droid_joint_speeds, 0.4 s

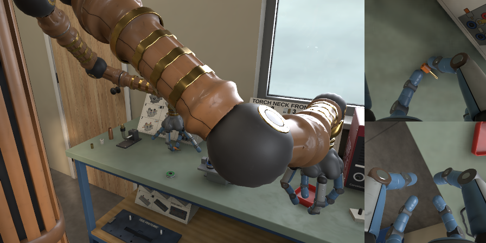R joints 85 57 -98 96 57 -86 63, 566 -541 128, 0 1 -100, 66 -75 0, 50, tips 0 -35 179, 35 0 179, 0 35 179, -35 0 179. L joints 49 52 -108 91 51 -76 -107, 599 172 18, 0 0 -100, 94 33 0, 20, tips 0 20 179, 145 0 159, 0 -20 179, -146 0 157. Torso joints 581. Base. Camera -91 -793 606, 57 74 -35, 79 -61 -1

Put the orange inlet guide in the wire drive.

[0.00, 0.00, 0.00, 0.00, 0.00, 0.00, 0.00, 0.75, 0.000, 0.000, 0.000, 0.000, 0.000, 0.000, 0.000, 0.000, 0.000, 0.000, 0.000, 0.000, 0.00, 0.00, 0.00, 0.00, 0.00, 0.00, 0.00, 0.98, 0.000, -0.015, 0.000, 0.000, 0.000, 0.000, 0.001, 0.013, 0.000, 0.000, 0.000, 0.000, 0.000, 0.000, 0.000, 0.000]
